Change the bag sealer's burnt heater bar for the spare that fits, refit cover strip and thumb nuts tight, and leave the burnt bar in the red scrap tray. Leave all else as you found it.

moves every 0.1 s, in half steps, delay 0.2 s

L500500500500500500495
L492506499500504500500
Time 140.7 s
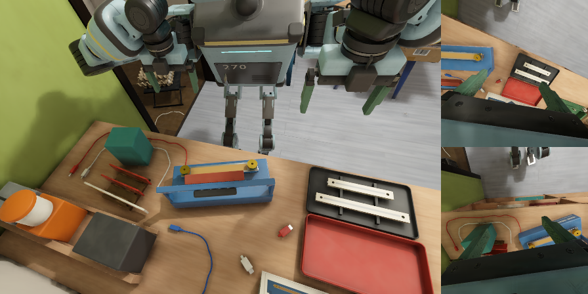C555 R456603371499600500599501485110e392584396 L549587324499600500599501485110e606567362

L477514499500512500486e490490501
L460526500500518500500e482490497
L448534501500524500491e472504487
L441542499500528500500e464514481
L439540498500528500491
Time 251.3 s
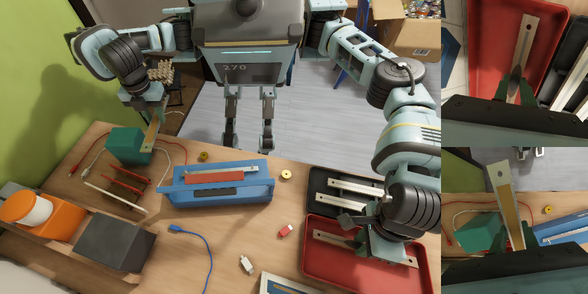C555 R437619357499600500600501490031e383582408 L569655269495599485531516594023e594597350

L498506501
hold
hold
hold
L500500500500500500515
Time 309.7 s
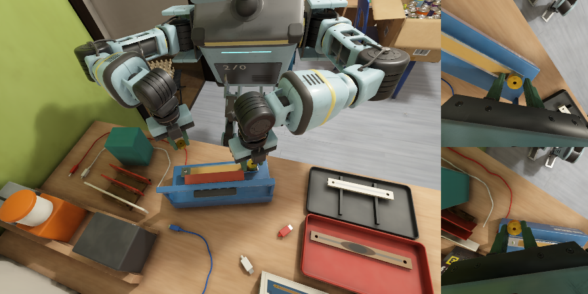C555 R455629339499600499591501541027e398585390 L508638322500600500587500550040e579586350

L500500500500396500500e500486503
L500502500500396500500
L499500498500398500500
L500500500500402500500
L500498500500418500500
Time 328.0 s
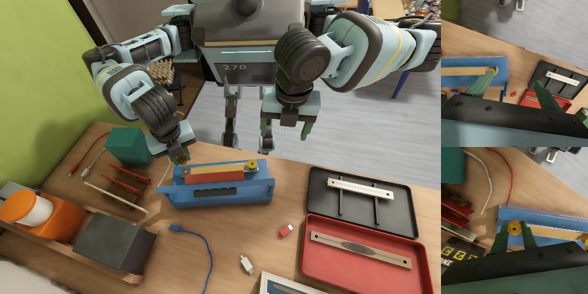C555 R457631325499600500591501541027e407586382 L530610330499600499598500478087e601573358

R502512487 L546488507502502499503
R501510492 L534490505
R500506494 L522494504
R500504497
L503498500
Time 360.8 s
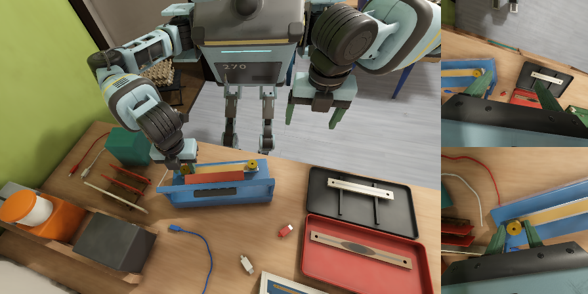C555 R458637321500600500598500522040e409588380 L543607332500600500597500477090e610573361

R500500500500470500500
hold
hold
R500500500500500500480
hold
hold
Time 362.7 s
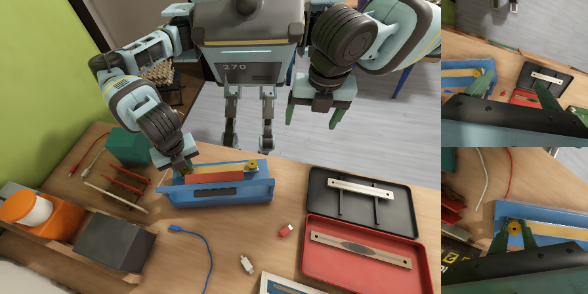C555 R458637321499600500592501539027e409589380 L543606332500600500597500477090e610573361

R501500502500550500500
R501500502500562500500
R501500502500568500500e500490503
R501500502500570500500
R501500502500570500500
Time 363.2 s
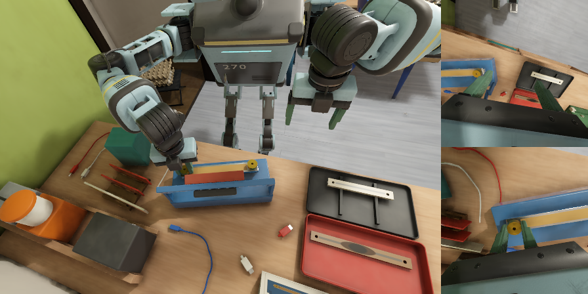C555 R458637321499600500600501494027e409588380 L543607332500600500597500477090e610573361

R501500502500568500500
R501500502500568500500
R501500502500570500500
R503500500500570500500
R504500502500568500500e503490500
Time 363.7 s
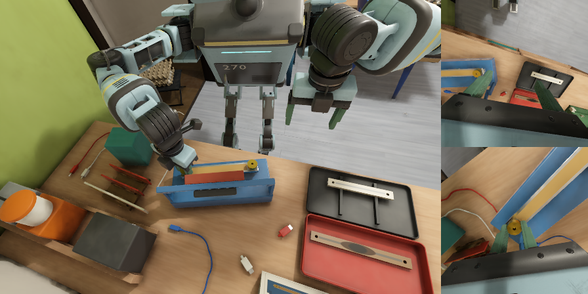C555 R458637321499600500571501430027e409587381 L543606332500600500597500477090e610573361

R504500502500568500500
R503500500500570500500
R503500500500570500500
R503500500500568500500
R503500500500568500500
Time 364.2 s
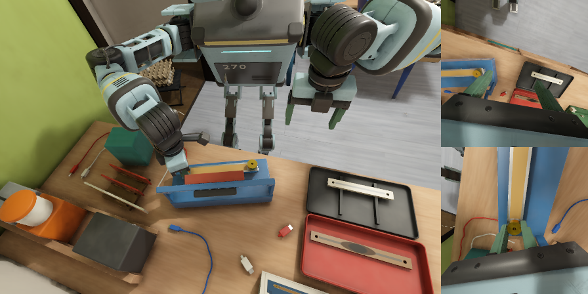C555 R457637321500600501520501402027e409585381 L543606332500600500597500477090e610573361

R504500499500570500500e504486502
R504500499500570500500
R504500499500570500500
R503500497500568500500
R503500497500568500500
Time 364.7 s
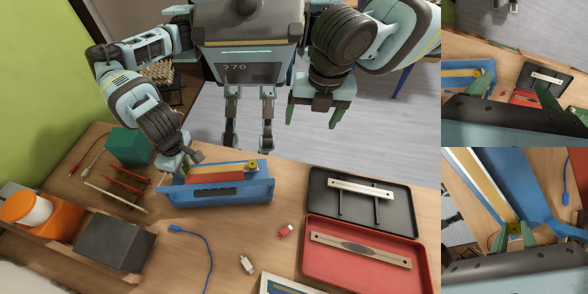C555 R457637321500600501456501410027e409583381 L543606332500600500597500477090e610573361

R503500497500570500500
R505500496500568500500
R505500496499554498500
R505500496499538498500
R505500496499522498500
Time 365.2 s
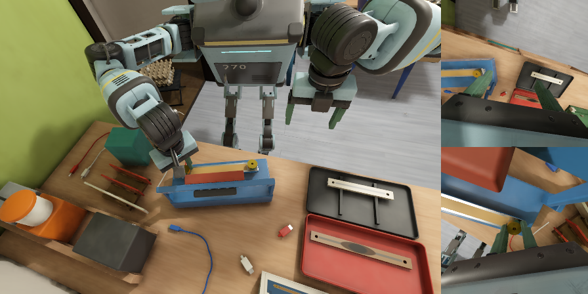C555 R457637321500600501413501451027e410582381 L543606332500600500597500477090e610573361

hold
hold
R503500495499512498500
R503500495499524498500e504492499
R502498496499530498500
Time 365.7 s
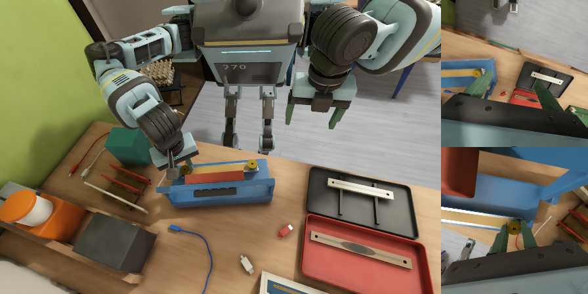C555 R457637321500600501407501462027e410582381 L543606332500600500597500477090e610573361

R502498496499530498500
R502498496499530498500
R502498496499530498500
R502500496498530501500
R502500496498528501500
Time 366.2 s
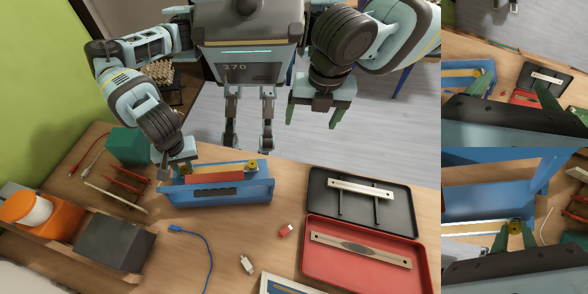C555 R457637321501600501401501488027e410580382 L543606332500600500597500477090e610573361

R502500496499518498500
R502500496499508498500
hold
hold
R502500496499510498500
R502498496499518498500
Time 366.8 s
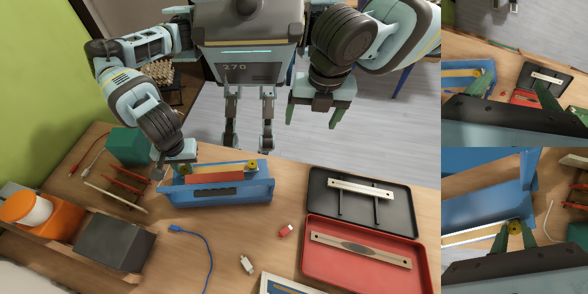C555 R457637321501600501400501500027e410580382 L543606332500600500597500477090e610573361

R502498496499520498500
R500498497498520501500
R500500497498522501500
R500500497500522500500
R500500497499522498500
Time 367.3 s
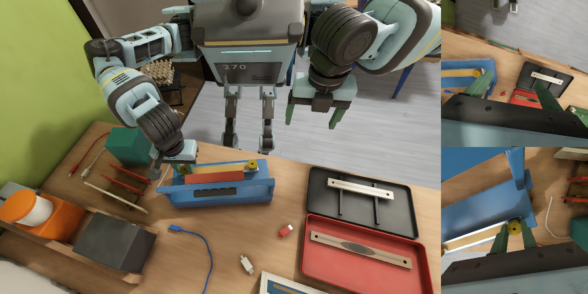C555 R457637321501600500401500513027e410580382 L543606332500600500597500477090e610573361

R500498497499520498500
R500498497500514500500
hold
hold
R500498497498512501500
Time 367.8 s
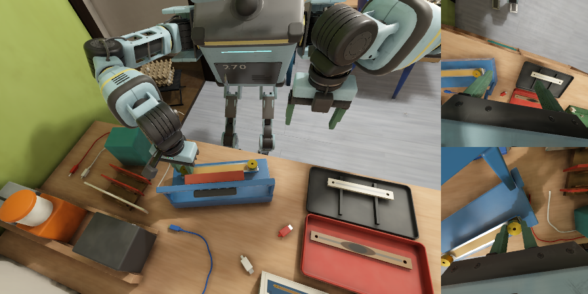C555 R457637321501600500403501525027e410580382 L543606332500600500597500477090e610573361

R500498497498520501500
R500498497500522500500
R500498497500522500500
R500498497499524498500
R500498497499524498500
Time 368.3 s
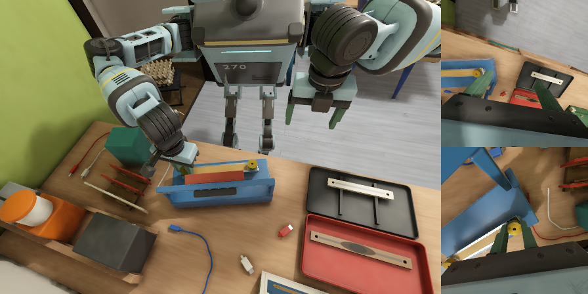C555 R458637321501600500406500535027e411579382 L543606332500600500597500477090e610573361

R502498499500522500500e504490502
R502500499500520500500
R502500499500514500500
R502500499500508500500
hold
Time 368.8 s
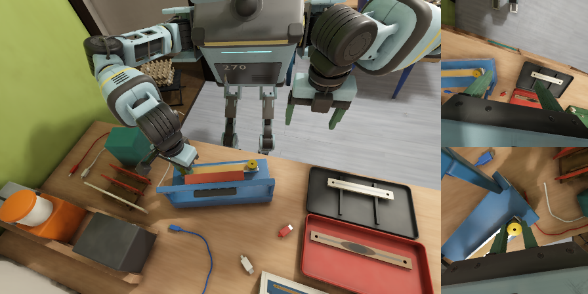C555 R457637321501600500413501549028e411578382 L543606332500600500597500477090e610573361

hold
R503500500500504500520
hold
hold
hold
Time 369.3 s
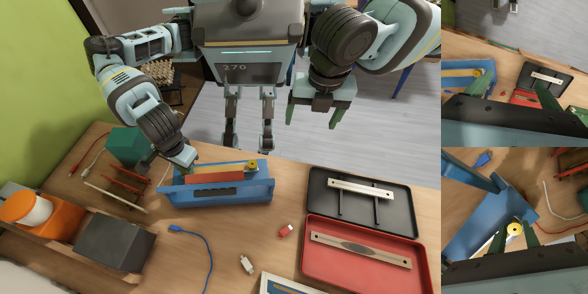C555 R458637321501600500414500551048e411578382 L543606332500600500597500477090e610573361

R499492498
R499480498
R500464500
R500452500500500500503
R498446507500500500508
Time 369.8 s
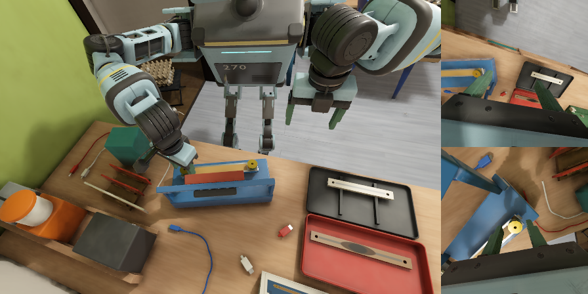C555 R458633321501600500414501552048e412576382 L543606332500600500597500477090e610573361

R495446518
R488452529500500500507
R485456537
R483460541500500500507
R482464543
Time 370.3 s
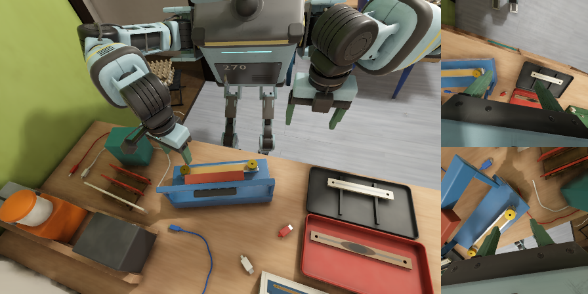C555 R455619327501600500414501552063e408570387 L543606332500600500597500477090e610573361

R483466544500500500507
R483466544
R483466544500500500506e477478534
R482468546
R483474544503500500505
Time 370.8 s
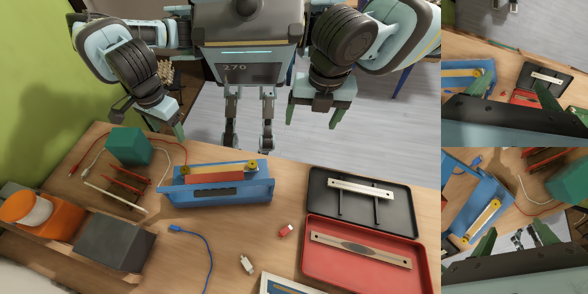C555 R451609339501600499414501552083e400565396 L543606332500600500597500477090e610573361

R486480539
R490484531
R493490522500500500500
R496494514
hold
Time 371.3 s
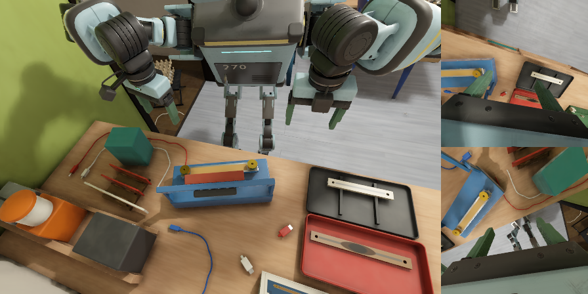C555 R447604348501600500414501552088e395564403 L543606332500600500597500477090e610573361

hold
hold
hold
hold
hold
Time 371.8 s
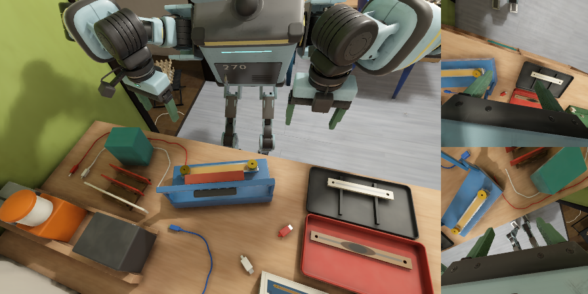C555 R447604349501600500414501552088e395564404 L543606332500600500597500477090e610573361

hold
hold
hold
hold
hold
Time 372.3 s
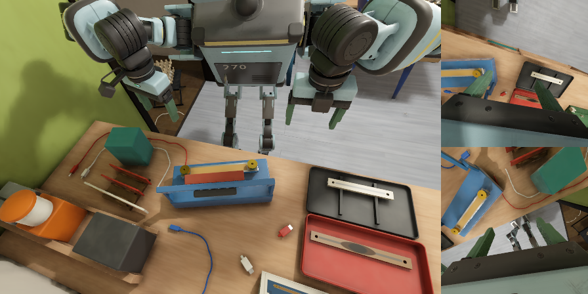C555 R447604349501600500414501552088e395564404 L543606332500600500597500477090e610573361

done
